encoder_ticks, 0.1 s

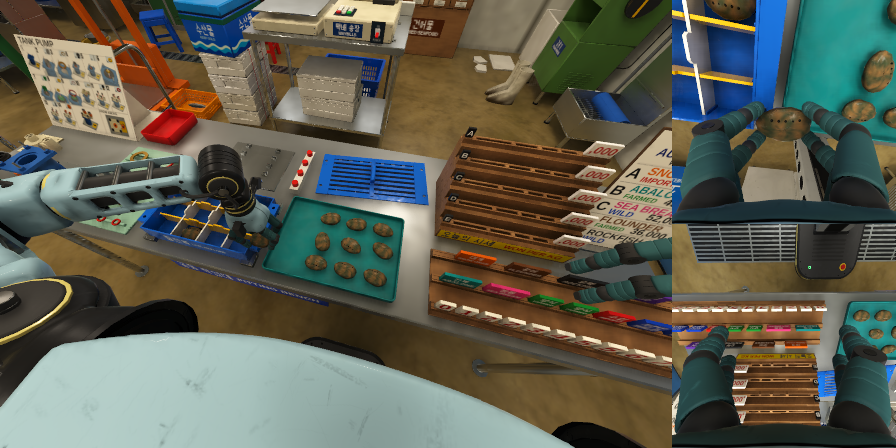R joints 109 90 -71 136 119 -115 -38, 283 -312 312, 0 0 -100, 0 100 0, 112, tips 19 -66 131, 19 66 131, -19 66 131, -19 -66 131. L joints 62 80 -75 137 -103 84 -25, 337 263 91, 1 -1 -100, 15 -99 1, 38, tips 19 26 131, 19 -28 131, -19 -29 131, -19 28 131. Torso joints 686. Base. Camera 125 17 573, 52 14 -84, 25 -97 0
3287,3073,1237,3593,3399,738,1619,112,19,-66,131,19,66,131,-19,66,131,-19,-66,131,2748,2958,1200,3602,878,3005,1767,38,19,26,131,19,-28,131,-19,-29,131,-19,28,131,686,0,0,2048

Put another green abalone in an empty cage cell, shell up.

3287,3072,1237,3593,3398,738,1619,112,19,-66,131,19,66,131,-19,66,131,-19,-66,131,2735,3097,1209,3568,924,2950,1555,35,19,25,131,19,-26,130,-19,-26,130,-19,26,130,686,0,0,2048
